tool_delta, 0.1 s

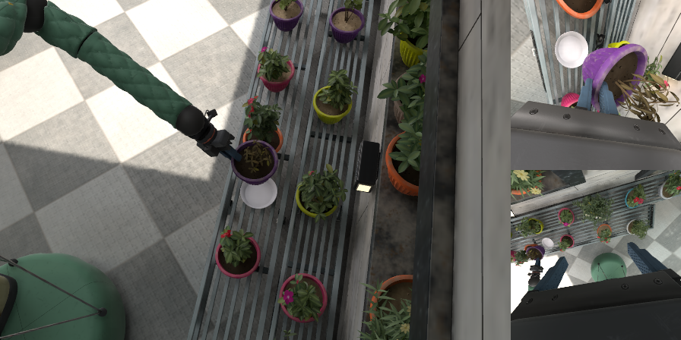R -17 606 -58, 0 100 0, -22 0 -98, 110. L -112 1187 602, 57 80 -18, 76 -60 -24, 14. Camera 1602, -4 90 42, 100 4 0

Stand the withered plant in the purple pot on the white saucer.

R500500500 L502491512498500500486
